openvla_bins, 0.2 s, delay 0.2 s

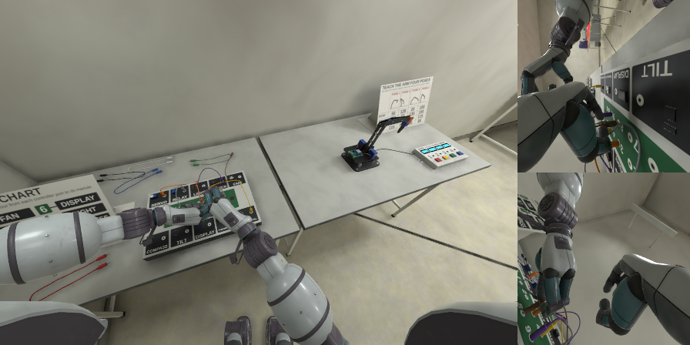R -154 81 648, -36 -45 82, -55 -61 -58, 5, tips 24 40 133, 27 77 136, 9 54 93. L -237 141 740, 21 -24 95, -98 -12 19, 6, tips 24 -40 133, 26 -77 135, 9 -54 93. Base. Head 0 51. Camera 740, 0 -63 -78

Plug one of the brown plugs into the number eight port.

128 128 128 128 128 128 11 128 128 128 128 128 128 128 128 128 128 128 128 128 128 128 0 128 126 128 128 130 128 128 128 128 128 128 128 128 128
